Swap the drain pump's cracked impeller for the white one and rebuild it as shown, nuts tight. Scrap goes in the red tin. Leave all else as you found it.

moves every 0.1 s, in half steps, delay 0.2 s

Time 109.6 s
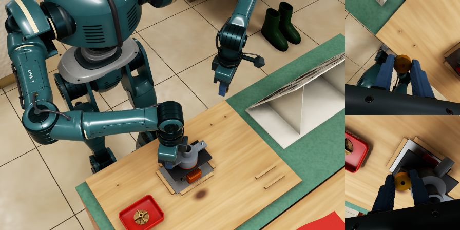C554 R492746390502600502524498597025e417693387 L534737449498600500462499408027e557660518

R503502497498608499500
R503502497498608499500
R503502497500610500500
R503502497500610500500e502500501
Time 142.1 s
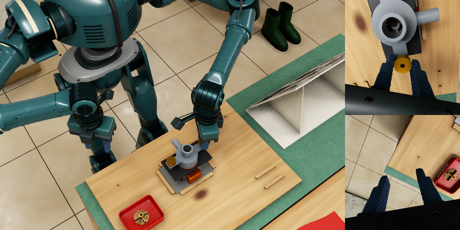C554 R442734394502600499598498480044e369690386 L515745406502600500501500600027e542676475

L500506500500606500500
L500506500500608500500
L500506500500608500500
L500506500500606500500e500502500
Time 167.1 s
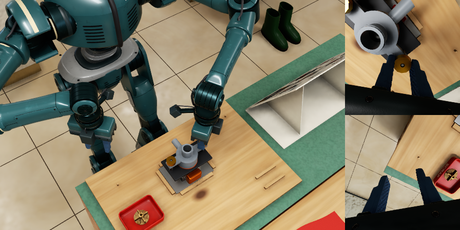C554 R442734394502600499598498480044e369690386 L515745406502600500543499590025e542678475

L500500500500524500500
hold
hold
L500500500500530500500
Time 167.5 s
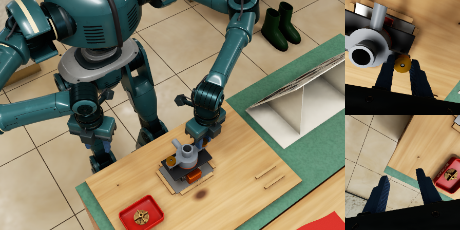C554 R442734394502600499598498480044e369690386 L515745407502600499574499568025e542678475

L500500500500558500500
L500500500500570500500
L500500500500566500500
L500500500500542500500
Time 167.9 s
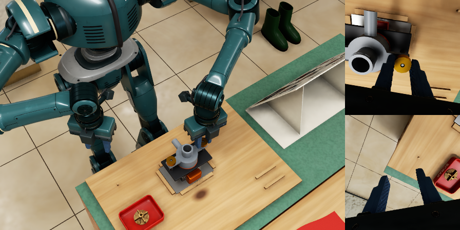C554 R442734394502600499598498480044e369690386 L515745407501600498589499546025e543679475

hold
L500500500500506500500
hold
hold
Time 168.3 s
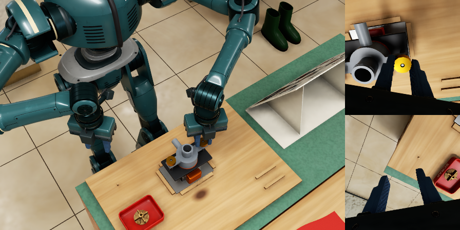C554 R442734394502600499598498480044e369690386 L515745407501600498597499523025e543680476

L500500500500502500519
hold
hold
L500500500500502500500
hold
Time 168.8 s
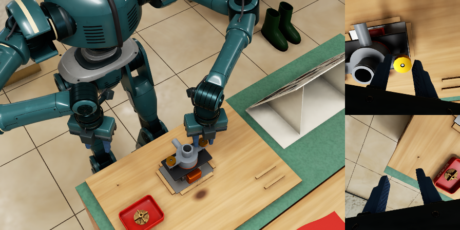C554 R442734394502600499598498480044e369690386 L515745407501600498597499522043e543680476

hold
L500496500
L500478500
L499458502
L503450516
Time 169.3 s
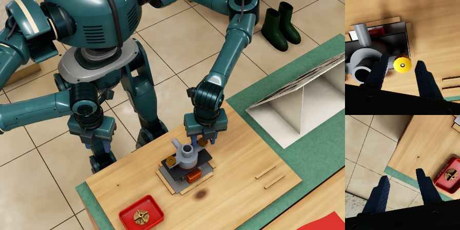C554 R442734394502600499598498480044e369690386 L515745407501600498598499522044e543680476

L508456535
L516472561
L520488582e544480572
L524494595e546486583
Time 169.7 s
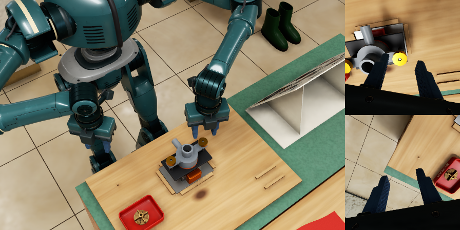C554 R442734394502600499598498480044e369690386 L516736410501600498598499522044e545675479

L525494599
L524496601
L525498599
L525500593
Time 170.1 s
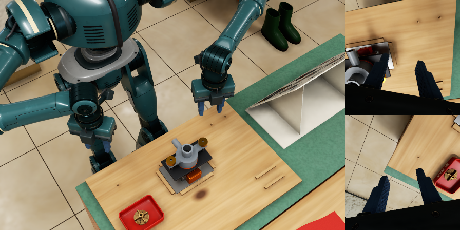C554 R442734394502600499598498480044e369690386 L521733430501600498598499522044e555672496

L526502584
L520500567
L512498547
L504500523
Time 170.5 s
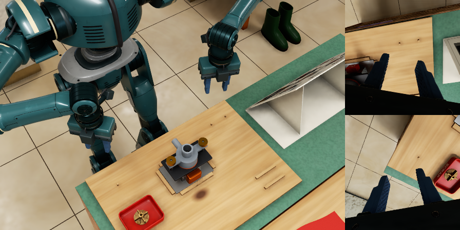C554 R442734394502600499598498480044e369690386 L527733449501600497598500522044e560674516

hold
hold
hold
hold
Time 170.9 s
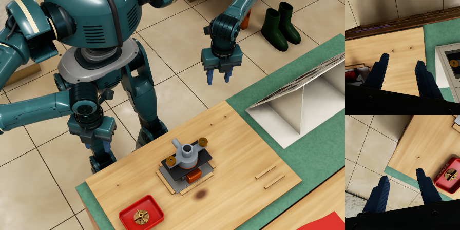C554 R442734394502600499598498480044e369690386 L528733456501600498598499522044e561675523

hold
hold
hold
hold
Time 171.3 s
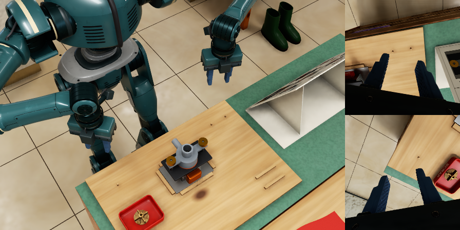C554 R442734394502600499598498480044e369690386 L528733456501600498598499522044e561675522

hold
hold
hold
hold
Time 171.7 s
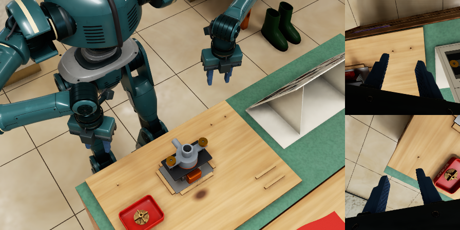C554 R442734394502600499598498480044e369690386 L528733456501600498598499522044e561675522

done
